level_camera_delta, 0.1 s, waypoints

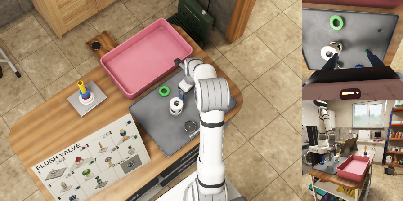R 145 1550 679, 0 100 -1, 69 1 72, 92. Base. Camera 1654, -1 93 38, 100 2 0

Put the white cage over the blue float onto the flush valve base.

R495490500 B500500501
